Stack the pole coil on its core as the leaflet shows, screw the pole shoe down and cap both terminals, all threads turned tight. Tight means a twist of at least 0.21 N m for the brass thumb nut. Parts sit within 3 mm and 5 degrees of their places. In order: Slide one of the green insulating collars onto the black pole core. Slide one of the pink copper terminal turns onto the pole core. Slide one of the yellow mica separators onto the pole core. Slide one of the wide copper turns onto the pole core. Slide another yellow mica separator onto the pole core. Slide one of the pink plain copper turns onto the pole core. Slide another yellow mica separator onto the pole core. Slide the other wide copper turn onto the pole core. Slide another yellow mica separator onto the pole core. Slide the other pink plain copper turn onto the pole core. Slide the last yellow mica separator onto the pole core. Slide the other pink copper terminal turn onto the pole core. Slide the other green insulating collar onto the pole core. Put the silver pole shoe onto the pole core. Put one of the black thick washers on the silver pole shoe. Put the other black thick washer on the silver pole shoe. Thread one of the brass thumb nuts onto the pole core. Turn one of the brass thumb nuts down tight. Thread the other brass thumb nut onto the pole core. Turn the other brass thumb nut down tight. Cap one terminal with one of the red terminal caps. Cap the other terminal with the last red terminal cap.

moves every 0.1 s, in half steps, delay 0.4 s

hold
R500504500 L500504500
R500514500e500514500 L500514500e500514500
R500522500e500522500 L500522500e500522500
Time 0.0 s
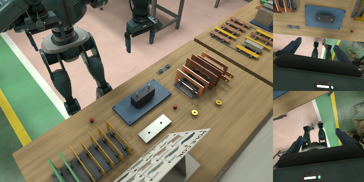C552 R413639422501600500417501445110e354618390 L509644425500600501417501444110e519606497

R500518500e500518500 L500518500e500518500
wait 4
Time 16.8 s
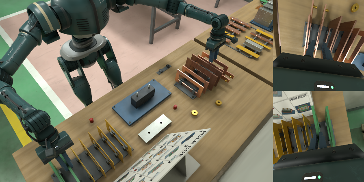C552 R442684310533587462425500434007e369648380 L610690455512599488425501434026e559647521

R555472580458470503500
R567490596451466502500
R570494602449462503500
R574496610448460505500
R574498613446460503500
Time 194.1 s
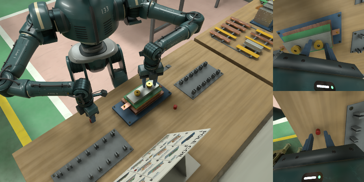C552 R451710374500600500565500424036e376654379 L521692412499600500597501523043e574638465

R500528500 L570548463502426501500
R500524500500500500475 L581574459502412501500e505520515
R500516500 L586582456501408498500
R500508500 L586580456501408498500
L581578459500412500500
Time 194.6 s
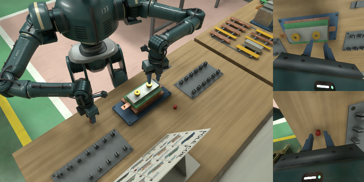C552 R451713374500600500565500424036e376656380 L529685407499600499586501551036e575636467

L572572464499422497500
L543546478499454497500
R500500500500500500493 L514516491498484499500
hold
hold
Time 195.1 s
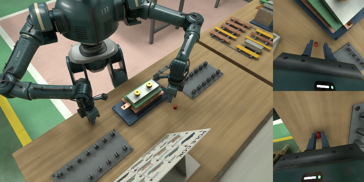C552 R451716375500600500565501424017e376657380 L553708395499600500513500599036e574644467

R500492500
R500482500
R501464498
R506450500
R531440508
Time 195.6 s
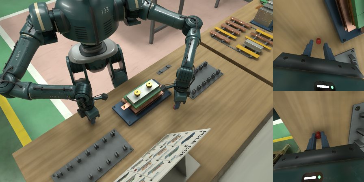C552 R451716375500600501565501424017e376657380 L555710394500600500506501600036e574645466

R562440518
R589450524
R607458527e606482488
R611462529e615476496
R607464527
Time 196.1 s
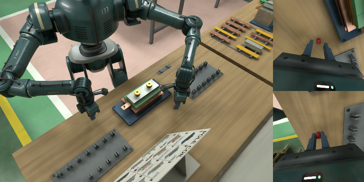C552 R455704376500600500565500424017e382652377 L555710394500600499506501600036e574645466

R592478523
R570494519
R537504510
R512508503
R500510500
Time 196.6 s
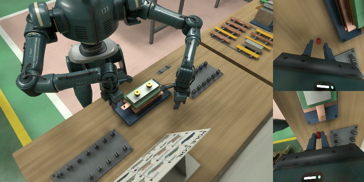C552 R483693383499600501565501424017e412647377 L555710394500600499506501600036e574644466

R500508500
hold
hold
hold
R500502500
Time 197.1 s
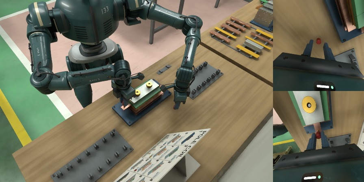C552 R490694385500600500565501424017e416648378 L555710394500600499506501600036e574644466

R501508498501498498500
R501512498
R500512500
R500510500
R500510500
R501512498
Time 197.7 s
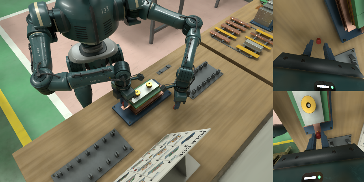C552 R491696385501600501566500425017e416649378 L555710394500600499506501600036e574644466

R501512498
R500512500
R500512500
R501510498
hold
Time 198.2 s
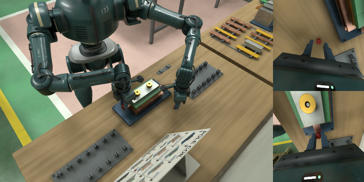C552 R491699385500600501566500425017e416650379 L555710394500600499506501600036e574644466

R501500498
hold
hold
hold
hold
hold
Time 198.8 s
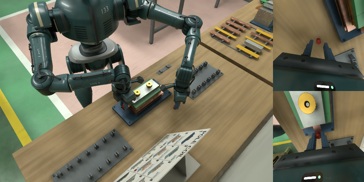C552 R490700385500600501566501425017e416651379 L555710394500600499506501600036e574644466

R501502498500500500514
R501502498500500500513
hold
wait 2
R500498500
R500494500
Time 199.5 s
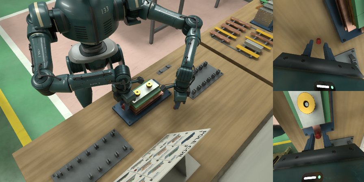C552 R491700384500600501566501425030e416651379 L555710394500600499506501600036e574644466

R498472499
R496440499
R474434485
R439452465
R409472447
R394486441
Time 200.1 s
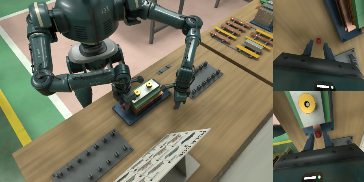C552 R490696384500600501566501425030e416648378 L555710394500600499506501600036e574644466

R391490438
R391492438e398492503
R392492436e399486510 L500508500
R391492433 L500522500
R393490434 L499530502
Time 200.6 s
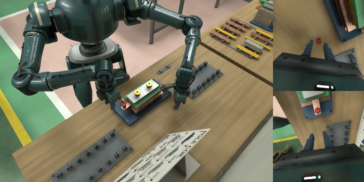C552 R470686373501600501566500425030e392645375 L555710394500600499506501600036e574644466

R392490436 L500528500500500500476
R390490435 L500518500
R389492437 L500508500
R395494439 L500504500
R402498442
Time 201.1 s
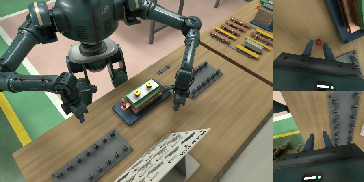C552 R440683355501600501566500425030e367642380 L555715394500600499506501600035e573646466

R431500458
R469500481 L500504500500500500493
hold
hold
hold
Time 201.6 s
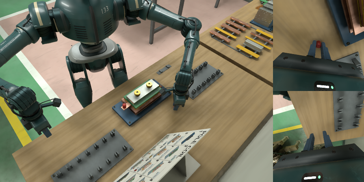C552 R410682338501600501566501425030e354640386 L555716394500600499506501600017e573647466

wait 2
L500502500
L500494500
L497482501500498500500
L491460512500492500500
R500500500 L483442528500480500500
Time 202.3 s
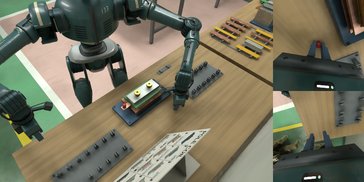C552 R410682338500600501566501425030e354640386 L555716394500600499506501600017e573647466

L471432553500462500500
L457432576500446500500
L449452592502434501500
L445482596502428501500
L448512587502436501500e508494550
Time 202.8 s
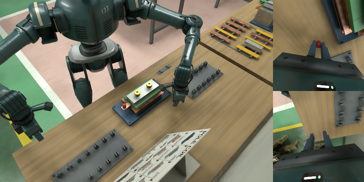C552 R410682338500600501566501425030e354640386 L552707398500600499495501600017e576643472

Re497494501 L458530569502450501500
L474528539502470501500
L490518513
L499510502
L500506500
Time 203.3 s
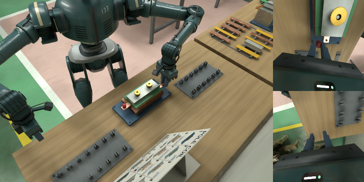C552 R410682338500600501566501425030e354640386 L539700422501600499441502581017e579640486

hold
hold
L500502500
L499504502
L501508503
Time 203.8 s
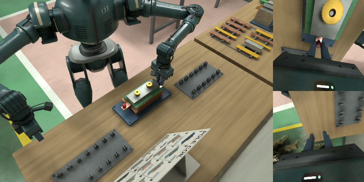C552 R410682338500600501566501425030e354640386 L537704425501600500434501575017e579641487

L501510503
L502510501
L500510500
L500512500
L500514500
L500512500
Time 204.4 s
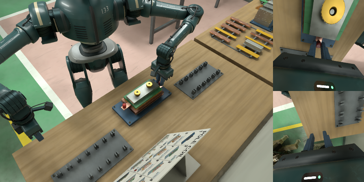C552 R410682338500600501566501425030e354640386 L537706426501600500434501575017e579642487

L500512500
L500510500
L502510501502500501500
L500500500
L500500500500500500500
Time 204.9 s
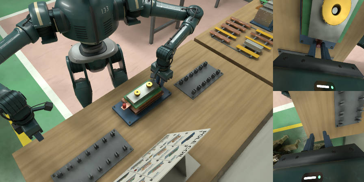C552 R410682338500600501566501425030e354640386 L537709425501600500434501575017e578643487

hold
hold
hold
hold
L500500500500500500514
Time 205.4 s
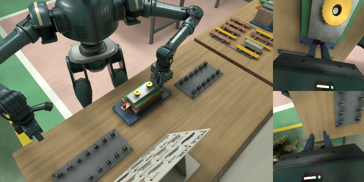C552 R410682338500600501566501425030e354640386 L537709425501600500434501575017e578643487

L502500501500500500513
hold
L500500500
L498496499
L500488500
L508462512500500500520
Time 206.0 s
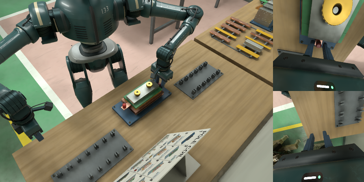C552 R410682338500600501566501425030e354640386 L537709426500600500434501575030e578643487

L525430536
L542414557
L554412575
L556420580
L555430580
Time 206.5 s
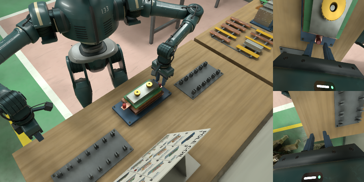C552 R410682337500600501566501425030e354640386 L539701429501600500434501575042e579639493

L540450561
L518478531
hold
hold
hold
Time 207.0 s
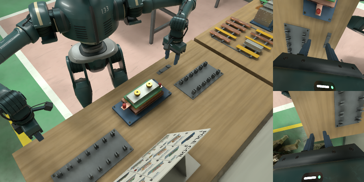C552 R410682338500600501566501425030e354640386 L553681448500600499434501575050e574632520

hold
hold
hold
hold
hold
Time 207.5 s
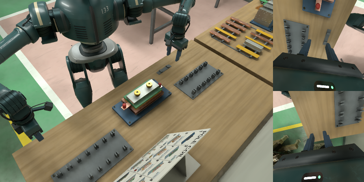C552 R410682338500600501566501425030e354640386 L553680449500600500434501575050e574632521

hold
hold
hold
hold
hold
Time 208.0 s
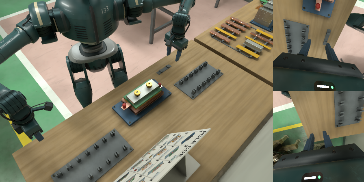C552 R410682338500600501566501425030e354640386 L553680449500600500434500575050e574632521

done
